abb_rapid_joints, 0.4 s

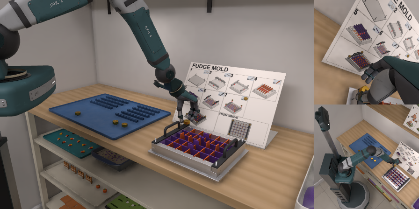R joints -23 57 95 -8 0, 626 255 917, 0 0 -100, 92 39 0, 30, tips 13 21 125, 23 67 125, 6 67 125. Torso joints 780. Base. Camera 438 -696 1309, 6 94 -33, 100 -7 0
MoveAbsJ [-22.9,56.8,94.5,-8.4,-0.2], vmax, fine, tool0;
g_MoveTo 30.2;
Set_thumb [12.8,21.4,125.1];
Set_index [23.4,66.5,125.1];
Set_middle [6.1,66.6,125.1];
Set_torso [779.8];
Set_base [0.0,0.0,0.0];

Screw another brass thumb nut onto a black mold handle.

MoveAbsJ [-22.9,53.2,98.0,-8.5,-0.1], vmax, fine, tool0;
g_MoveTo 34.1;
Set_thumb [16.0,21.4,124.1];
Set_index [23.5,71.9,125.2];
Set_middle [6.1,72.6,125.1];
